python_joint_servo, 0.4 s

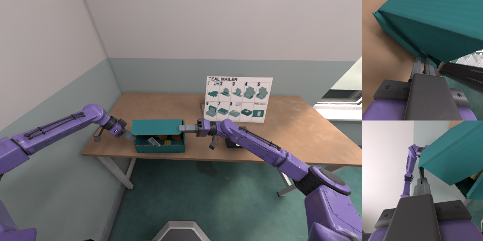R joints 58 46 112 99 -9 -50 -4, 500 4 194, -2 100 1, 31 1 -95, 2. L joints 101 66 69 93 -32 -77 -17, 524 268 88, 2 -55 -84, -82 -49 30, 12. Torso joints 694. Base. Head 1 45. Camera 129 1 613, 71 1 -70, 1 -100 0
right.servo_j([1.005, 0.802, 1.949, 1.719, -0.156, -0.877, -0.078])
right.gripper.move(0.002)
left.servo_j([1.761, 1.143, 1.198, 1.616, -0.553, -1.351, -0.303])
left.gripper.move(0.012)
torso.move(0.694)
base.move(0.000, 0.000, 0.000)
head.move(0.012, 0.781)

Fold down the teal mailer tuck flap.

right.servo_j([0.921, 0.757, 2.019, 1.671, -0.224, -0.921, -0.420])
right.gripper.move(0.000)
left.servo_j([1.752, 1.132, 1.189, 1.612, -0.572, -1.340, -0.303])
left.gripper.move(0.011)
head.move(0.012, 0.780)
